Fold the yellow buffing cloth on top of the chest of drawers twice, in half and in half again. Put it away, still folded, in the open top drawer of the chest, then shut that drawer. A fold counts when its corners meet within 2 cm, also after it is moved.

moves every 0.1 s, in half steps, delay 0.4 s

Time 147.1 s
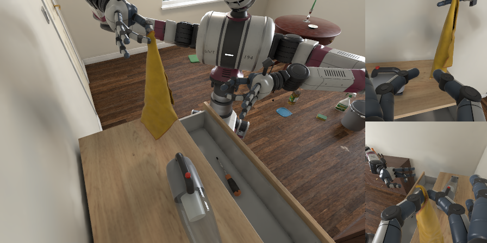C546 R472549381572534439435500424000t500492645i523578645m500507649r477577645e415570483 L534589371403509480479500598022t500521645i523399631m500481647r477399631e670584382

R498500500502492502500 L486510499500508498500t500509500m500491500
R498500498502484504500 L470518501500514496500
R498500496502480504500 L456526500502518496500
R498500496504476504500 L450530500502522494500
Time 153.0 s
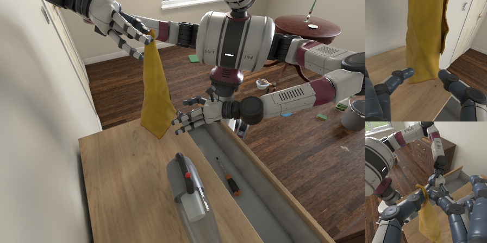C546 R472547380588547495494500400000t500493645i523578645m500507649r477577645e424561451 L498610374410526534535500594040t500530645i523399631m500472647r477399631e625567363

hold
hold
hold
hold
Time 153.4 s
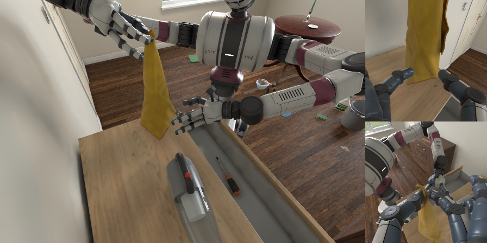C546 R472547380588547495494500400000t500493645i523578645m500507649r477577645e424561451 L498610374410526534535500594040t500530645i523399631m500472647r477399631e625567363

hold
hold
hold
hold
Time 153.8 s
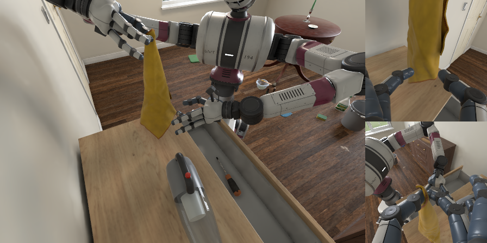C546 R472547380588547495494500400000t500493645i523578645m500507649r477577645e424561451 L498610374410526534535500594040t500530645i523399631m500472647r477399631e625567363

hold
hold
L500498504500498500500t500499500i500498498m500501500r500498498
L501490516500490502500t500497499i500499499m500505499
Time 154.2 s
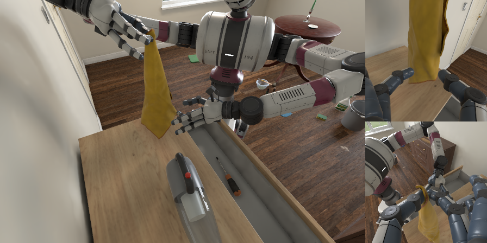C546 R472547380588547495494500400000t500493645i523578645m500507649r477577645e424561451 L498610374410526534535500594040t500530645i523399631m500472647r477399631e625567363

L503484530502480504500t500493498i500501500m500510497r500501500
L504478540502472506500t500497499i500498498m500503499r500498498
L506474546500468508500t500501501i500496496m500498501
L506474548500466506500t500502501i500497498r500497498
L506476544502466506500i500497498m500497501r500497498
L506476538502470506500i500496497r500496496
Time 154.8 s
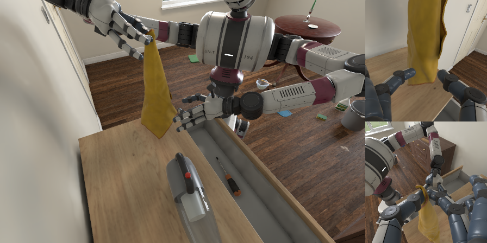C546 R472547380588547495494500400000t500493645i523578645m500507649r477577645e424561451 L498608377407525527528500596033t500527644i523401632m500476646r477401632e628570363

L505480532500474506500
L501488518500484504500r500497497
L500496506r500497498
hold
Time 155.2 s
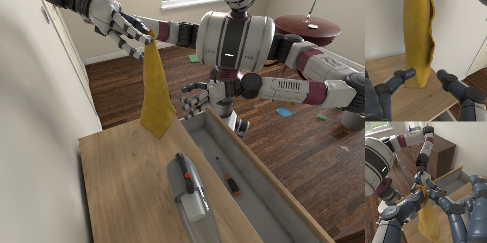C546 R472547380588547495494500400000t500493645i523578645m500507649r477577645e424561451 L500603386402520504504500600034t500527645i523400631m500475647r477400631e633586362

hold
L486496501500482500500e460522494
L470490505500464500500
L460488506500456502500
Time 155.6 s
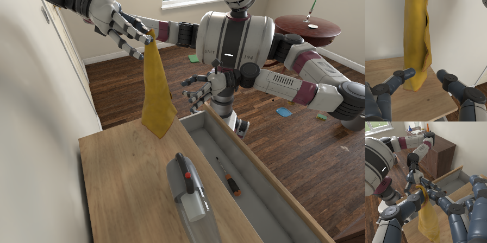C546 R472547380588547495494500400000t500493645i523578645m500507649r477577645e424561451 L500600391402518492492500600035t500527645i523397629m500474647r477400631e629592362

R498500500 L460486506500454502500
L464488508500460502500
L466490511500470500500
L470496511500482500500
